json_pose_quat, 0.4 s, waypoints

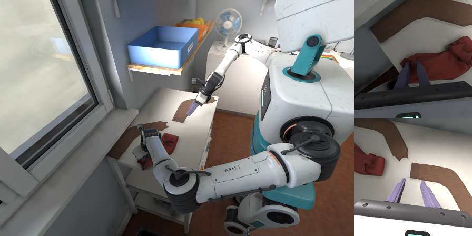R 468 -211 884, 47 0 -88, 1 -100 1, 50. L 606 131 800, 33 -19 -93, -49 -87 0, 22. Base. Camera 254 578 1545, 27 -70 -66, -94 -34 -2
{"right": {"position": [0.468, -0.211, 0.884], "rotation": [0.002, 0.970, 0.007, 0.242], "gripper": 0.050}, "left": {"position": [0.606, 0.131, 0.800], "rotation": [0.049, 0.949, -0.250, 0.186], "gripper": 0.022}, "base": [0.000, 0.000, 0.000]}

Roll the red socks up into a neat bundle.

{"right": {"position": [0.468, -0.211, 0.883]}, "left": {"position": [0.605, 0.133, 0.795], "rotation": [0.048, 0.950, -0.250, 0.183], "gripper": 0.007}}
